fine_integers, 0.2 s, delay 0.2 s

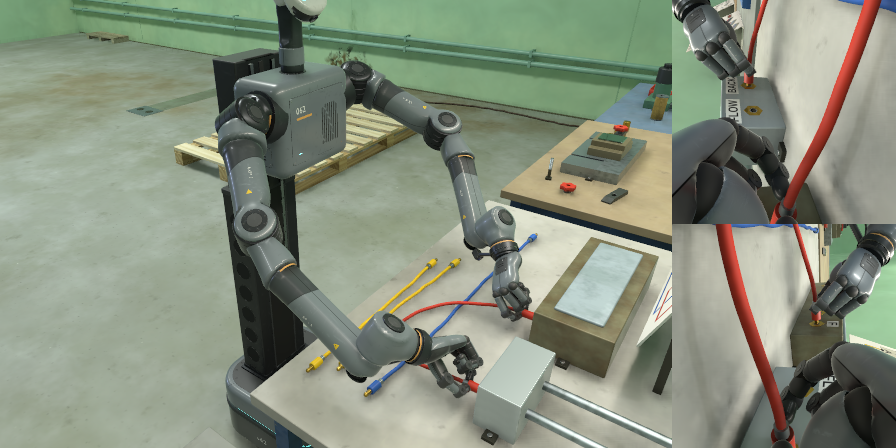R 732 -302 45, 74 6 -67, -2 100 7, 5, tips 18 30 109, 25 58 109, 6 46 63, -14 43 56. L 737 -34 43, 71 -1 -70, -4 100 -6, 5, tips 18 -30 108, 25 -58 109, 6 -45 63, -14 -43 56. Base. Camera 975 -1031 795, -54 70 -48, 80 60 -2
73202,-30223,4526,155,23113,928,501,1769,3031,10853,2493,5803,10931,560,4562,6275,-1360,4321,5621,73660,-3375,4323,-795,23487,-477,467,1828,-3003,10815,2491,-5777,10919,560,-4464,6280,-1354,-4261,5624,0,0,0

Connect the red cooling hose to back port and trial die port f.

74219,-30141,4400,528,22935,700,0,2299,5809,9141,2293,3400,8918,560,4560,6284,-1361,4317,5630,74815,-3380,4209,-713,23768,-535,0,2245,-5699,9215,2291,-3378,8917,560,-4466,6271,-1365,-4257,5633,13,0,2
